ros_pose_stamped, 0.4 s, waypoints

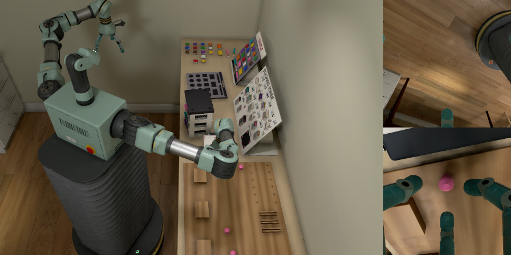R 320 -479 70, 0 0 -100, -20 -98 0, 51, tips 0 -40 147, 26 15 146, -27 15 147. L 561 328 308, 0 0 -100, 0 -100 0, 142, tips 0 82 147, 71 -41 147, -71 -41 147. Base. Camera -634 -809 1391, 60 31 -74, 48 -88 2
right_pose: {position: {x: 0.3197, y: -0.4791, z: 0.0699}, orientation: {x: 0.995, y: -0.101, z: -0.002, w: 0.001}}
right_gripper: {position: 0.0514}
right_thumb: {thumb_x: 0.0000, thumb_y: -0.0402, thumb_z: 0.1467}
right_index: {index_x: 0.0262, index_y: 0.0151, index_z: 0.1465}
right_middle: {middle_x: -0.0266, middle_y: 0.0153, middle_z: 0.1467}
left_pose: {position: {x: 0.5610, y: 0.3278, z: 0.3084}, orientation: {x: -1.000, y: 0.000, z: 0.001, w: 0.000}}
left_gripper: {position: 0.1421}
left_thumb: {thumb_x: 0.0000, thumb_y: 0.0820, thumb_z: 0.1466}
left_index: {index_x: 0.0711, index_y: -0.0410, index_z: 0.1465}
left_middle: {middle_x: -0.0711, middle_y: -0.0410, middle_z: 0.1465}
base: {forward: 0.0000, left: 0.0000, turn_left: 0.000}

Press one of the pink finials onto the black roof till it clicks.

right_pose: {position: {x: 0.3191, y: -0.4786, z: 0.0699}, orientation: {x: 0.995, y: -0.102, z: -0.001, w: 0.001}}
right_gripper: {position: 0.0357}
right_thumb: {thumb_x: 0.0000, thumb_y: -0.0312, thumb_z: 0.1462}
right_index: {index_x: 0.0210, index_y: 0.0124, index_z: 0.1455}
right_middle: {middle_x: -0.0212, middle_y: 0.0122, middle_z: 0.1457}
left_pose: {position: {x: 0.5604, y: 0.3281, z: 0.3088}, orientation: {x: -1.000, y: 0.000, z: 0.001, w: 0.000}}
base: {forward: -0.0001, left: 0.0000, turn_left: 0.000}
